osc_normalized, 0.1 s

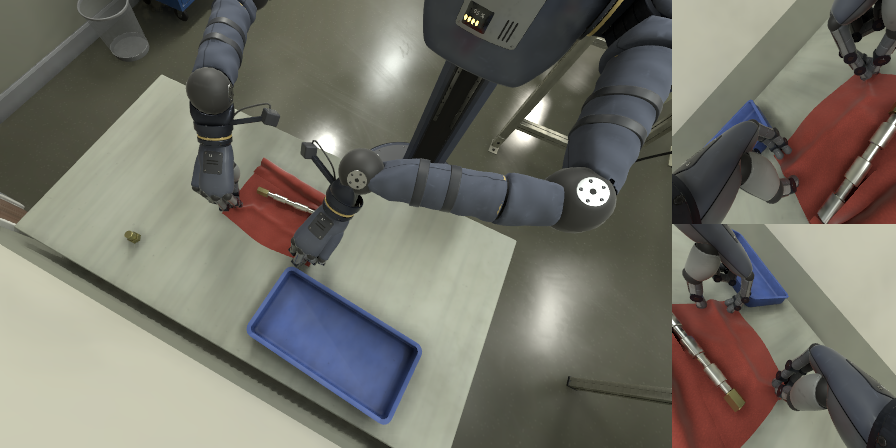R 611 -266 912, 2 1 -100, 88 47 2, 0, tips 17 46 123, 25 52 126, 6 46 123, -10 42 59, -22 40 53. L 601 -77 895, 0 0 -100, -98 18 0, 31, tips 15 -23 124, 24 -69 125, 6 -70 125, -10 -40 66, -21 -39 59. Camera 756 48 1536, -33 -16 -93, -54 84 5

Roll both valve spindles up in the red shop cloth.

[0.000, 0.000, 0.000, 0.000, 0.000, 0.000, 1.00, 0.000, 0.000, 0.000, 0.000, 0.000, 0.000, 0.000, 0.000, 0.000, 0.000, 0.000, 0.000, 0.000, 0.000, 0.000, -0.002, -0.002, 0.002, 0.000, 0.000, 0.000, 0.52, 0.000, -0.008, 0.000, 0.000, 0.011, 0.000, 0.000, 0.007, 0.000, 0.000, 0.000, 0.000, 0.000, 0.000, 0.000]
